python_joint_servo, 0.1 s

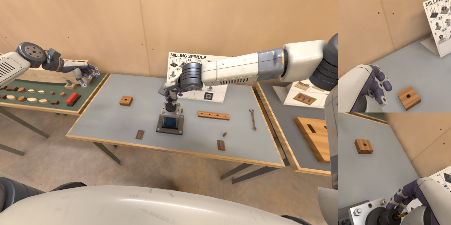R joints 106 18 -115 104 66 -44 62, 530 54 217, 0 0 -100, 78 62 0, 22, tips 15 27 124, 24 63 126, 6 64 125, -10 43 56, -22 42 51. L joints 82 77 -82 80 116 -56 -9, 570 454 258, -7 -39 -92, -99 17 0, 30, tips 16 -16 107, 16 -78 108, 6 -43 74, -10 -40 66, -22 -39 59. Torso joints 705. Camera 124 10 649, 61 8 -79, 13 -99 0
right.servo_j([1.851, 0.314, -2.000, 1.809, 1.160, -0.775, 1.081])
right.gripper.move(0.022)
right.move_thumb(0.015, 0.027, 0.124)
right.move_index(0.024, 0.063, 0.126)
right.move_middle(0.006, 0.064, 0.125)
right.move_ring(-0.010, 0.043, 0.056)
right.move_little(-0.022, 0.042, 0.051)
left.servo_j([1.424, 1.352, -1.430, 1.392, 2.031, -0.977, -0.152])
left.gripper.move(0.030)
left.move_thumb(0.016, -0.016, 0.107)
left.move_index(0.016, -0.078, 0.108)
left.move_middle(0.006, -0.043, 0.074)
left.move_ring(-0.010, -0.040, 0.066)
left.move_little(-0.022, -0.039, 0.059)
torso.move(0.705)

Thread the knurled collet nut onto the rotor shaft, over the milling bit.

right.servo_j([1.787, 0.238, -1.910, 1.817, 1.029, -1.148, 1.554])
right.gripper.move(0.007)
right.move_thumb(0.018, 0.043, 0.120)
right.move_index(0.022, 0.054, 0.123)
right.move_middle(0.006, 0.058, 0.123)
right.move_ring(-0.010, 0.044, 0.055)
left.servo_j([1.423, 1.352, -1.430, 1.390, 2.033, -0.977, -0.155])
left.move_thumb(0.016, -0.015, 0.107)
left.move_little(-0.021, -0.039, 0.059)
